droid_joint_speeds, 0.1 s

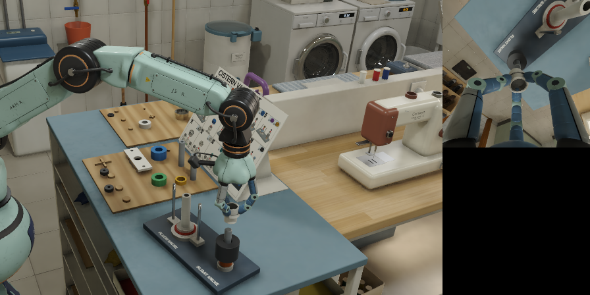R joints 40 42 56 6 76 -71, 491 -400 201, 2 2 -100, 87 50 3, 24, tips 0 -16 144, 20 11 147, -17 11 146. Torso joints 300. Base. Camera -4 -1266 902, 41 78 -48, 90 -43 6

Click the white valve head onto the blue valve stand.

[0.06, -0.01, 0.12, 0.16, -0.12, -0.11, 0.94, 0.000, 0.000, 0.000, 0.000, 0.000, 0.000, 0.000, 0.000, 0.000, 0.000, 0.000, 0.000, 0.00]
